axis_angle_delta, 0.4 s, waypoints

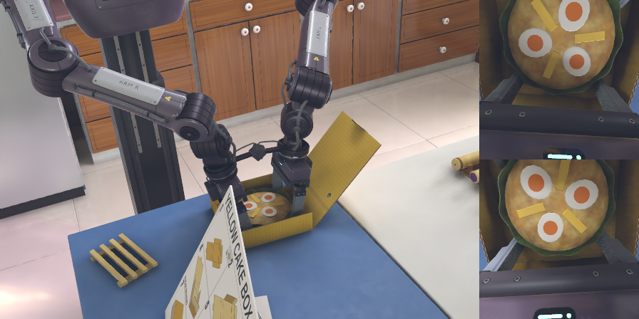R 472 88 782, 2 21 -98, 100 -7 0, 110. L 479 197 780, -1 -18 -98, -100 7 0, 104. Base. Camera 1404 -218 1534, -81 28 -53, 38 92 -9

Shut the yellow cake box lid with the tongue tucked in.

right position: 0.0 -0.2 0.0
left position: 0.0 -0.2 0.0
base: 0.0 0.0 0.0
